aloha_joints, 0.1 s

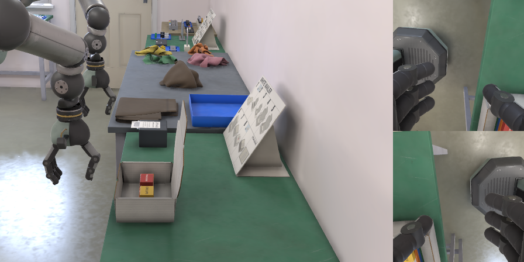R joints 101 55 -120 135 -70 -10 -14, 357 -250 210, 1 0 -100, -100 -1 -1, 61, tips 0 -40 144, 23 38 146, 0 39 147, -23 38 146. L joints 102 58 -121 135 -71 -10 -17, 355 265 210, 0 0 -100, 100 0 0, 56, tips 0 38 145, 23 -35 146, 0 -35 147, -23 -35 146. Torso joints 836. Base. Camera 568 -1405 758, 8 93 -35, 100 -7 4
[1.778, 1.017, -2.108, 2.353, -1.236, -0.172, -0.296, 0.44, 0.000, 0.038, 0.145, 0.023, -0.035, 0.146, 0.000, -0.035, 0.147, -0.023, -0.035, 0.146, 1.771, 0.963, -2.101, 2.358, -1.229, -0.182, -0.243, 0.48, 0.000, -0.040, 0.144, 0.023, 0.038, 0.146, 0.000, 0.039, 0.147, -0.023, 0.038, 0.146, 0.836, 0.000, 0.000, 0.000]

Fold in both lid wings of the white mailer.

[1.781, 1.005, -2.087, 2.307, -1.227, -0.130, -0.326, 0.40, 0.000, 0.035, 0.145, 0.023, -0.034, 0.146, 0.000, -0.034, 0.147, -0.023, -0.034, 0.146, 1.777, 0.964, -2.080, 2.312, -1.219, -0.134, -0.285, 0.42, 0.000, -0.035, 0.144, 0.023, 0.033, 0.146, 0.000, 0.034, 0.146, -0.023, 0.033, 0.146, 0.836, 0.000, 0.000, 0.000]
